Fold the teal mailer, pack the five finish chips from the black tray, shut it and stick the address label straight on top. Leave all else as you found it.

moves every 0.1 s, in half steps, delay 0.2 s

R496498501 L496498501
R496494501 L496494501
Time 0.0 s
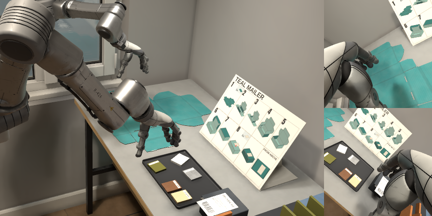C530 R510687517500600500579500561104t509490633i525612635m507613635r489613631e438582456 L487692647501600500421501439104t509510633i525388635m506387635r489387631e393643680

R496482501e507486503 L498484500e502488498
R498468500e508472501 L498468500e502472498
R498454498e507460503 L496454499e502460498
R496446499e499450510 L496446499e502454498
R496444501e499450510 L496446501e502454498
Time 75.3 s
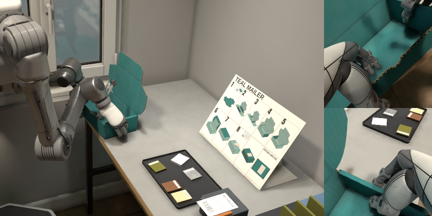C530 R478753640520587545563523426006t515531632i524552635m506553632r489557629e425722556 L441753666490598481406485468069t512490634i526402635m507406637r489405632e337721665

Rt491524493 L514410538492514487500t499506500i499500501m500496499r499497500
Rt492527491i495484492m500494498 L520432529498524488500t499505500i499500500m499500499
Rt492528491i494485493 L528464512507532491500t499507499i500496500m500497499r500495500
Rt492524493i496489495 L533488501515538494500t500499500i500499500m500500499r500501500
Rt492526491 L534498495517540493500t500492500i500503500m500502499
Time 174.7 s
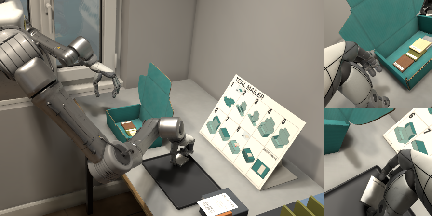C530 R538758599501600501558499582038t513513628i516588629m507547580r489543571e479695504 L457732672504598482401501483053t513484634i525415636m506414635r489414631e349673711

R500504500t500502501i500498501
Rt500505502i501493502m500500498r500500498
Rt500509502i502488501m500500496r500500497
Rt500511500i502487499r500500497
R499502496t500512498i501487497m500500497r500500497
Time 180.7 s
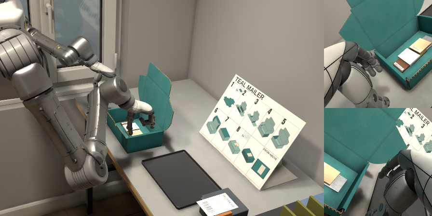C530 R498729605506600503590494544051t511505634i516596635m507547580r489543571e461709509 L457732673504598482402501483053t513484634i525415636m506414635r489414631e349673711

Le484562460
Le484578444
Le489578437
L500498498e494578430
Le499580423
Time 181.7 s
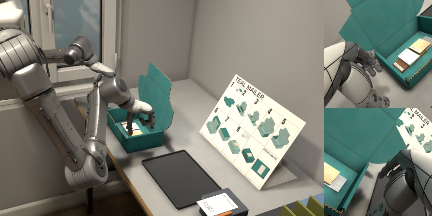C530 R498729605506600503590494544051t511505634i516596635m507547580r489543571e461709509 L457732673504598481402501483053t513484634i525415636m506414635r489414631e345700687

hold
Rt500499500i501502501m500500503
Rt499495500i503507501m499503519r500499510
Rt498490500i506508501m498523543r499505534
Rt498487499i507512499m499546548r498540557
Rt498490498i506509498m501560534r497568548
Rt499494499r499563524
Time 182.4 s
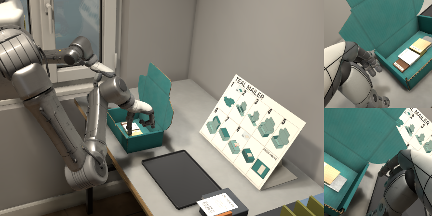C530 R498729605506600503590494544075t510495634i522606636m505566622r488549607e460709509 L457732673504598482401501483053t513484634i525415636m506414635r489414631e345701687

Rm501523502r502530503
Ri500501500m500508500r502512498
hold
R500492498 L498492498
R500480498e502482502 L498480498e502482502
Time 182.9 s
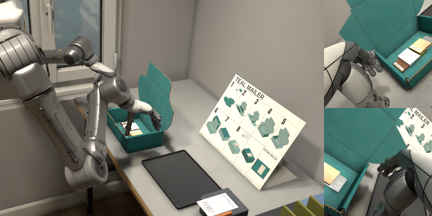C530 R498729605506600503590494544104t509489633i525613635m506612635r488611632e460709509 L457732673504598482401501483053t513484634i525415636m506414635r489414631e345701687

R498466498e502464500 L500466498e502466500
R498452498e502454502 L500452498e504454499
R500444498e503454504 L497444496e505454503
R500448498e503456504 L498446498e505454503
R500452498e502456502 L500452498e505456503
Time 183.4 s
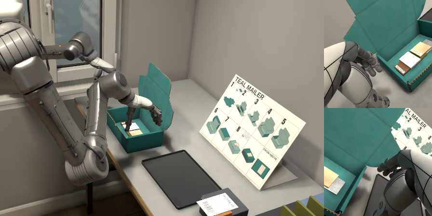C530 R498721605506600503590494544104t509489633i525612635m506612636r488613631e461701509 L457724673504598482401501483053t513484634i525415636m506414635r489414631e345692687

R498456498e502456500 L500456498e504458501
R498456498e500456500 L499458496e502458500
R498454498e500456500 L497454496e502456500
R500454498e500456502 L498452498e502456502
R500456498e502456500 L498456498e502458500
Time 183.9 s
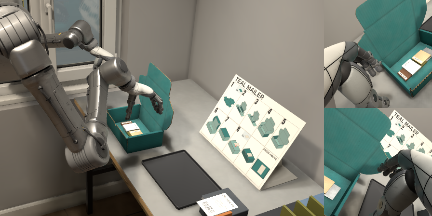C530 R498707605506600503590494544104t509489633i525612635m506612636r488613631e461689510 L457710672504598482401501483053t513484634i525415636m506414635r489414631e345681688

R500462498e500458498 L500462498e502460498
R500470498e497460496 L500470498e501462496
R497484496e497476496 L500484498e502478498
hold
hold
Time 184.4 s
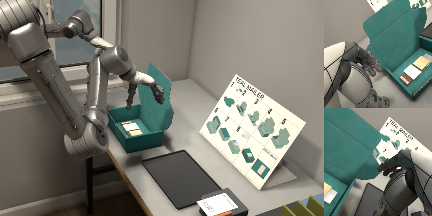C530 R498699605506600503590494544104t509489633i525612635m506612636r488613631e461679509 L457702673504598482401501483053t513484634i525415636m506414635r489414631e345671687

hold
hold
R508498499502500498500t500504501i500497501m500499500r500498500 L523494507510488497500t500499500i500501500m500501500r500501500
R514500500501500496500t501507501i500494501m500496500r500495500 L551490517519474493500t500498500i500502500m500502500
R520500499501500496500t501507501i500494501m500495500r500494500 L564490521521470493500t500496500i500503500m500501500
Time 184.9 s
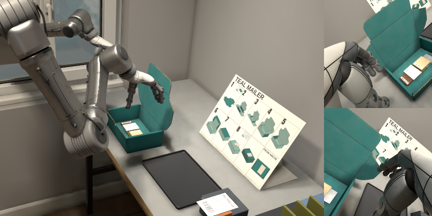C530 R499699605506600503590493544104t509490633i525612635m506612636r488613631e461680509 L459702674505599484402502480053t513484634i525415636m506415635r489414631e346672686

R520500499t501506500i500494500m500495500r500493500 L566490523517474493500t500499500i500501500m500501500r500501500
R518500499502500498500i500494500m500493500r500494500 L564492523510480497500t500499500m500501500
R516498500501500496500t501504500i500492500m500491500r500493500 L562494523504486499500
R516498500503500495500t501506500i500490500m500489500r500492500 L560494522496494503500
R518498501t501509500i500491499m500489500r500493500 L558494522490500503500
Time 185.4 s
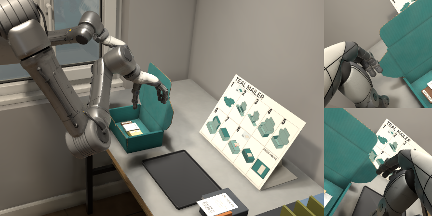C530 R504699605509600504589490544088t510499634i525602636m506604635r488604631e462679509 L475701680511599496408508462049t513482634i525417636m506416635r489416631e364678680

R523500503t502511500i500491499m500489500r500493500 L558494522484506504500
R527500506502502502500t502511500i500497500m500495500r500494500 L555498520482508505500
R538498513507502505500t502511500i500496500m500495500r500492500e521486509 L546508514482506505500
R550498521508500511500t501504500i500495500m500495500 L537516507486506504500t500499500i500501500m500501500r500502500
R563496533511500521500t500503500r500495500 L528522500490506503500
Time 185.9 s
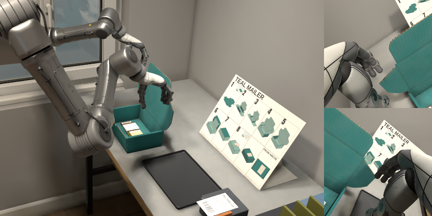C530 R510700607509599506590489543061t512512634i525590635m506590636r489593631e465677510 L490701685506599485407500464049t513482634i525417636m506417635r489416631e379673685

R571498542512502531500t500498500i500499500m500499500r500495500 L522528497492504503500i500503500m500502500
R559514542510502527500t500505500i500498500m500499500r500495500 L513532494t500499500m500501500r500503500
R536534537509500519500t500501500i500499500m500498500r500499500 L503534493t500494499i500504499m500502499r500505500
R512550525505500509500t501503500i500495500m500495500r500498500 L497536490500500498500t500499500m500501500r500501500
R496554513t501505500i500494500m500493500r500495500 L494534489t501497500i500505500m500505500r500503500
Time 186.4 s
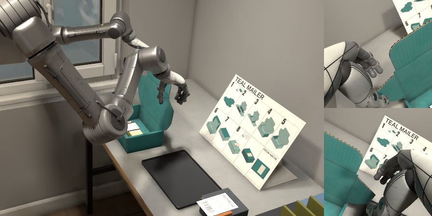C530 R526704618487598515590506542050t513518634i525584635m506585636r489584631e473672520 L496709685502597477406494467044t514480634i525420636m506419635r489420631e384673683

R489560506t501508500i500491500r500491500 L497536490t500497500r500505500
R491556505t501504500i500495500m500495500r500495500e485512506 L499532492i500504500m500505500r500505500
R492536503t501503500i500495500m500495500r500495500 L499520494t501496500m500504500
Rt500503500 Lt500499500m501500500
R498500498t500501500i500501500m500499500 Lt500494499i499504499m500501499
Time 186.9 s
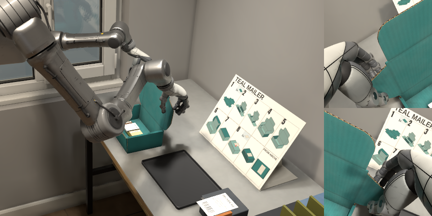C530 R525717621486598515590507542036t514524634i525576635m506577636r489577631e470675522 L496718683502597477406494467034t514475634i525425635m506424635r489425631e383675680

Rt500504499i500498499m500498499 L498498498t500499500i500501500m500501500
Rt500501500i500498500m500498500r500499500 Lt500498500m500501500r500503500
Rt501504500i500496500m500495500r500496500 Lt500502501m500500501r500501500
Rr500496500 Lt500498500i500503500m500503500r500504500
Rt501504500i500496500m500497500r500496500 Lt501496500m500504500r500504500
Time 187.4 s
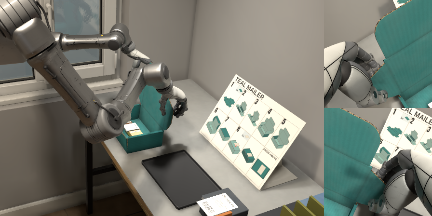C530 R525717621486598516590506542029t515528634i525572635m506572635r489574631e470675522 L496718683502597477406494467029t515472634i525427635m507426635r489427631e383675680

Rt500501500i500499500m501500500 Li500504500m500505500
Rt500504499i500498499m500498499 Lt500498500i500501500m500501500
Rt500499500i500499500m500499500 Lt500492498i500504499m500502499
Rt499500500i500501500 Lt500499500i500500501m500501500
Rt500505499i500498500m500499500 Lt500498500i500501500
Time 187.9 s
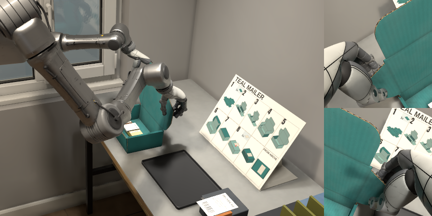C530 R525717621486598516590506542021t516532634i525569635m506569635r489570631e470675522 L496718683502597477406494467022t515469634i525431635m507430635r489431631e383675680

Rt501513497i499494499m500497499 Lt500494499i499504499m500503500
Rt501515496i499492498m500496498 Lt500501501i500501500m499500500
Rt499495502i500503501m500501501 Lt499503501i500498501m500499500
Rt498491503i501503501m500500501r500499500 Lt499503501i501498501m500501500r500501500
Rt499494503i501500502m500498501r500496500 Lt500497500i500503500m500504500r500505500
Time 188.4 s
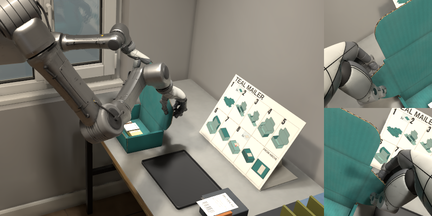C530 R525717621486598516590506542006t517542631i524564634m506566634r489570631e470675522 L496718683502597477406494467017t516465634i525433635m506432635r489431631e383675680

Rt500502501
Rt500503500i500499500m500499500r500496500 Lt500498500i500502500m500499500
Rt501510497i499496498m500497499 Lt500493498i500504499m500501499
Rt500501500i500499500m500499500 Lt500501500i500501500m501500500
Lt500496499i499503499m500502500
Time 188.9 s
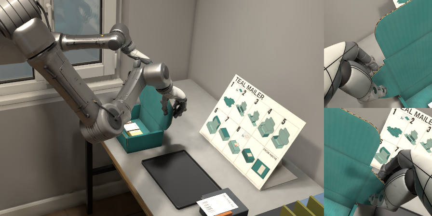C530 R525717621486598516590506542012t516537634i525565635m506564635r489565631e470675522 L496718683502597477406494467012t516463634i525436635m506434635r489436631e383675680

Lt500493498i499504499m500503500
Rt500499500i500499500m500499500r500499500 Lt500502501i500500501m500500501r499501500
Rt501504500i500495500m500496500r500496500 Lt500501502i501502501m500503501r499504500
Ri500494500 Lt499506502i501497501m500504501r500505500
Rt501504500i500494500m500495500r500496500 Lm500506500r500505500
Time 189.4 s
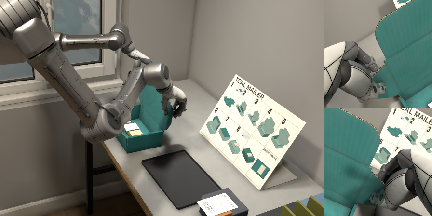C530 R525717621486598516590506542009t517538634i525563636m506563635r489564631e470675522 L496718683502597477406494467006t517459633i524438635m507436635r489436631e383675680

Rt501504500m500495500r500496500 Lm500506500r500505500
Rt500501500m500501500r500495500 Lt501495499i499503499m500501499r500504500
Rt501507497i499494497m500500499r500493500 Lt501488497i499508498m500501498
Rt501514495i498491496m500499498 Lt501496500i500504500m500503500
Rt502518493i498489495m500496498 Lt500502500i500503500
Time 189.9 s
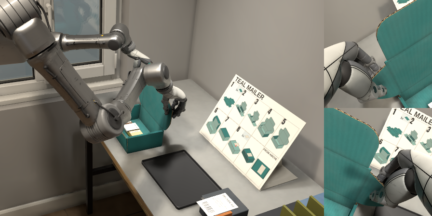C530 R525717621486598516590506542001t517541635i525559636m506558635r489557631e470675522 L496718683502597477406494467005t517461634i525438635m506442635r489444631e383675680

Rt502517494r500497499 Lt500497499i500500499m500500499
Rt501516494 Lt501489496i499504498m500500498
Rt501516494 Lt502482493i499506497m500501497
Rt501516494i497490496 Lt501485494m500503498
Rt501516494 Lt501486495i499507497m499504498r500503499
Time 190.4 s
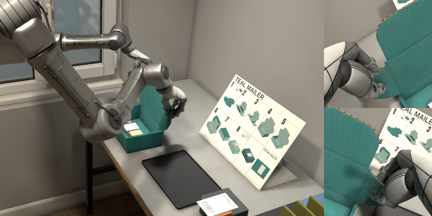C530 R525717621486598516590506542000t517543634i526558635m506557634r489554632e470675522 L496718683502597477406494467000t518456633i525441635m507442634r489444631e383675680

R498498498500504502500t501516494 L497496496500494502500t501487495
R492498497499526508500t501516494 L495496493497472507500t501487495
R488496498496550515500t501516494 L490496489492446511500t501487495
R484496498495562519500t501516494e476512558 L488496486490432516500t501487496
R484496500497564519500t501516494e493498551 L488496484490428518500t501487496
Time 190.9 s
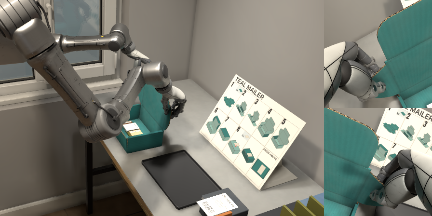C530 R524717620483597517596512525000t517543634i525558635m506557634r489554632e466677526 L495718682503597474414489450000t517457633i525441634m506443634r488445631e384678675

R484496502499566518500t501516494r500497498e508488543 L490496483490428516500t501486495i499506498
R484496504501566518500t501516494e519482536 L491496481490430514500t501486495
R483498507502566516500t501516494e525478531 L493498481489430510500t501486495r500504498e540504458
R483498508504566514500t501516494r500498499e526476529 L495498480489428508500t501486495i499507498m500504499e535494487
R483498508506566511500t501516494e526476527 L497498480488428504500t501486495r500503499e531490493
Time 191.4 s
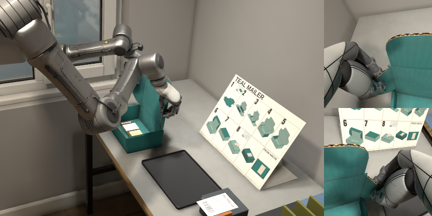C530 R520717621482594529588529463000t517542634i525558635m506557634r488554631e468675535 L492718678511594468468473409000t517457634i525441634m506443634r488445631e392683660

R483498510505568509500t501517494e524476527 L499498480488428502500t501486494r500502499e532492495
R485498510507568509500t501517494e524476529 L501498478486428502500t501485494e532488499
R484498512507566509500t501517494e509484535 L501500478486428502500t501485494e531486506
R484498512508566511500t501517493r501498499e488498544 L501500478488428500500t501485494r501501500e531486506
R484498512510562511500t501517494i499491497e474506546 L499500478488432500500t501484494m500505498e529486506
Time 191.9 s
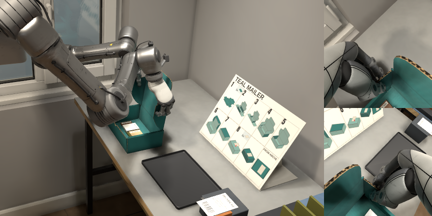C530 R517717624497591541550537422001t517541634i525558635m506558634r488556631e472670541 L492718674531591472529463412001t517458634i525442635m506442635r488445631e398681660

R489498508507540507500t501518494 L500498486490456499500t501484494e521490503
R494498503505516503500t501518494r500497499 L501498492t501483494i498506497r500503499e512494502
Rt501518494 Lt501483494
Rt501518494 Lt501483494m500507497
Rt501518494r500496498 Lt501483494i499506498
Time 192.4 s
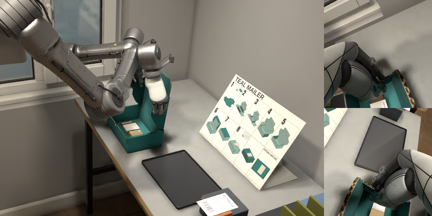C530 R516717625504591542529539413002t517540634i526558636m507559635r489558631e469671548 L493718672537590478551460424002t517459634i524441634m506440635r489443632e401679660

Rt501518494 Lt501483494
Rt502518494 Lt501483494
R500498500504496501500t502518494r500497499 L498498498498504498500t501483495
R503496495502474500500t502518494m499494498 L499498504502526500500t501483495
R509496493497450496500t502518494 L498498512504550501500t501484495
R511496490495436495500t502517494 L498498514506564501500t501484494
R510498488495434495500t501517494e540478454 L498498514508566501500t501485494e475478562
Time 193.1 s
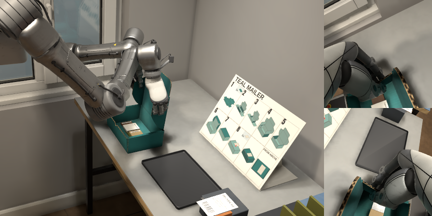C530 R516717625500591541540538417001t517541634i526558636m506559635r489558631e471670544 L492718673533591476541463417001t517458634i524441635m507441635r489443632e400678665

R508498489493434495500t501516494i497490496e542476454 L498498514508566501500t501485494i499507497e475474564
R508498489493438495500t501512496i498492497m500496498e537476460 L498498514508562501500t500489496i499506498m500505498
R505498493496458499500t500504499i499497499m500499499r500499500 L497498508504542501500t500497499i500502499m500501499r500501500
R501498496500480500500t500499500i501500500m500501500r500501500 L496498503500520500500t500501500i500499500m500499500r500499500
R499498496502490500500i500501500 L498498500500510498500m500498500
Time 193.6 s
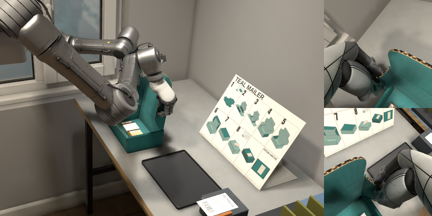C530 R519717622484594529582529450000t517543634i525558636m506558635r489556631e480665534 L492718677514594470489471405000t517457633i524441635m507442635r489445631e394673679

R499498496502492500500t500501500i500499500 L498498500500508498500m500499500
R500498498500494500500t500501500i500499500r500501500 L498498500500506500500r500499500
R500498498500494500500t500499500i500500499m500501500r500502500 L500498502500506500500t500501500i500499500m500498500r500498500
R502498498500494500500t499495499i500505499m500505500r500505500 L500498502500506498500t499505500i500495500m500494500r500494500
R502492498500494498500t500499499i499502499m500501500r500503500 L498492500500506498500t499503500i500497500m500497500r500496500
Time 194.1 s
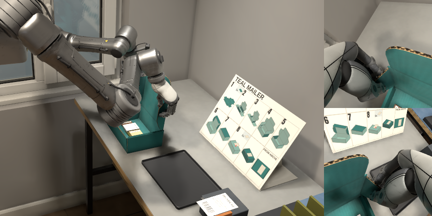C530 R519717621482594527586529458002t517541635i526560637m506559635r489557631e481664532 L491718677511594469481471406003t517459634i524439635m507440635r489444631e393672681

R501460494500496498500t500497499i499505499m500503500r500505500 L496460501t499505500i500495500m500495500r500493500
R499426492t500498500i500503500m500502500e523478493 L494424503502502500500t500502500i500498500m500498500r500495500
R499408490t499494500i500506500m500506500r500507501 L494404503t499506500i500495500m500494500r500492500
R499410490t499491501i500507501m500509501r500509501 L492410503t499508500i500492500m500492500r500490500
R499442494t498489500i499509500m501511500r500510500 L496442501t498511500i500490500m500490500r500490500
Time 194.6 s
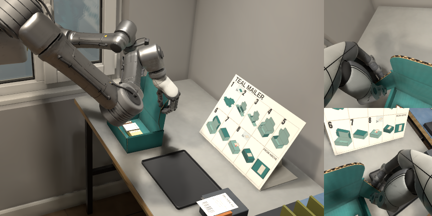C530 R519704620482595527588528461013t516536634i526566635m506564635r489564631e485661530 L491705678511594469477472407015t516465634i524433635m507434635r489434631e393669684

R500476498t498489500i500510500m501512500r500510500 L498476500t498511500i500489500m500489500r500489500
Rt498489500i500511500m500511500r500511500 Lt498511500i501489500m500490500r500489500
Rt499492500i500509500m500508500r500510500 Lt499507500i500493500
Lr500496500
Rm500502500
